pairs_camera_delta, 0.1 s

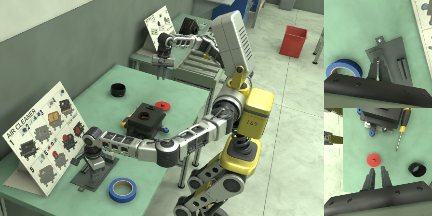R -6 -162 1784, -11 82 55, -99 -5 -12, 18. L -280 279 1382, -11 82 56, -56 -51 65, 7. Base. Camera 1075, 11 -82 -56

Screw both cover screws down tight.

R: position x=-7 y=+16 z=-11 rotation rx=+1.5 ry=-11.2 rz=-7.6 | L: position x=+15 y=-32 z=+9 rotation rx=+0.5 ry=-3.4 rz=-2.3 grip=-7 | base forward=+0 left=+0 turn_left=+0.0
